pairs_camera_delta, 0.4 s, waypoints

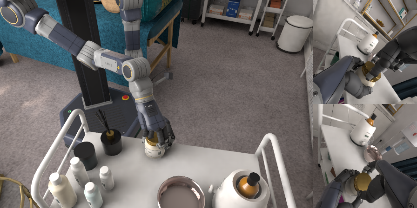R -1 109 775, -2 72 69, 46 62 -64, 52, tips 13 11 124, 25 77 125, 7 79 125, -10 43 56, -22 42 51. L -7 133 802, -28 82 -51, -96 -20 20, 61, tips 14 -13 124, 22 -88 125, 4 -90 125, -11 -89 122, -27 -85 109. Camera 1287, 1 -72 -69

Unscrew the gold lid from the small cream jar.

R: position x=+0 y=+1 z=-1 rotation rx=+0.1 ry=-2.6 rz=-2.4 grip=-14 thumb thumb_x=+7 thumb_y=+33 thumb_z=-8 index index_x=-3 index_y=-15 index_z=-3 middle middle_x=+0 middle_y=-15 middle_z=-4 ring ring_x=+0 ring_y=+1 ring_z=-2 little little_x=+0 little_y=+0 little_z=+0 | L: position x=+1 y=+2 z=+4 rotation rx=+0.5 ry=-0.1 rz=+0.2 grip=-14 thumb thumb_x=+5 thumb_y=-55 thumb_z=-23 index index_x=-3 index_y=+35 index_z=-6 middle middle_x=+0 middle_y=+20 middle_z=-4 ring ring_x=+1 ring_y=+9 ring_z=-1 little little_x=+0 little_y=+0 little_z=+0
